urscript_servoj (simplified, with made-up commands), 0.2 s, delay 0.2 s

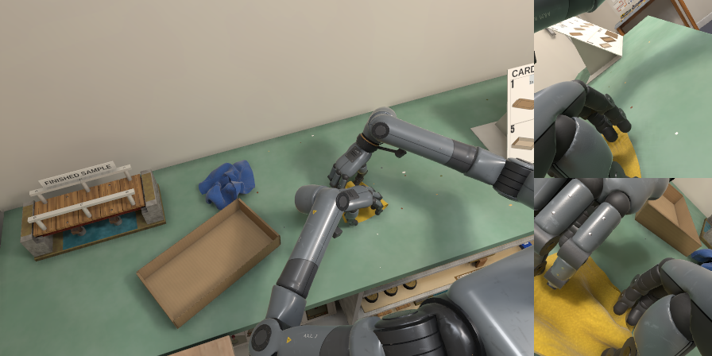R joints 53 24 -41 74 82 -78 -54, 603 4 19, 0 0 -100, -12 99 0, 37, tips 17 20 123, 26 74 125, 6 72 125, -14 67 121. L joints 27 43 -36 112 87 -60 -44, 490 18 27, 2 -31 -95, -3 95 -31, 51, tips 17 -12 124, 27 -80 125, 6 -80 124, -16 -80 121. Torso joints 655. Camera -50 464 1027, 60 -19 -77, -38 -92 -7
right: servoj([0.9251, 0.4162, -0.7211, 1.2908, 1.4231, -1.3529, -0.9446])
right: rq_move(157)
right: set_thumb([0.017, 0.020, 0.123])
right: set_index([0.026, 0.074, 0.125])
right: set_middle([0.006, 0.072, 0.125])
right: set_ring([-0.014, 0.067, 0.121])
left: servoj([0.4742, 0.7460, -0.6211, 1.9536, 1.5227, -1.0462, -0.7605])
left: rq_move(119)
left: set_thumb([0.017, -0.012, 0.124])
left: set_index([0.027, -0.080, 0.125])
left: set_middle([0.006, -0.080, 0.124])
left: set_ring([-0.016, -0.080, 0.121])
set_torso([0.655])

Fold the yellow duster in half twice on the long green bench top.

right: servoj([0.9251, 0.4318, -0.7135, 1.3201, 1.4254, -1.3678, -0.9268])
right: rq_move(165)
right: set_index([0.026, 0.072, 0.125])
right: set_middle([0.006, 0.071, 0.124])
right: set_ring([-0.014, 0.065, 0.121])
left: servoj([0.4657, 0.7536, -0.6107, 1.9699, 1.5231, -1.0410, -0.7497])
left: rq_move(117)
left: set_thumb([0.017, -0.011, 0.124])
left: set_ring([-0.015, -0.080, 0.121])
